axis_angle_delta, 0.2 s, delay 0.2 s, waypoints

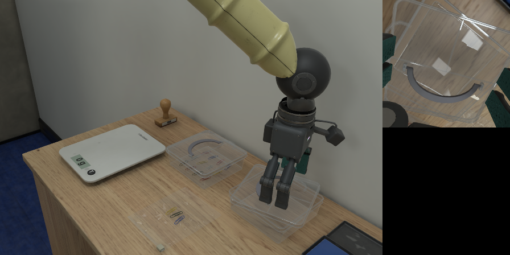R 410 -899 70, -1 0 -100, -91 42 1, 112. Camera -186 -768 534, 86 7 -50, 9 -100 1

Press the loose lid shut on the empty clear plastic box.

position: 0.0 0.0 -0.9; rotation: -0.36 -0.93 -0.09 0.7
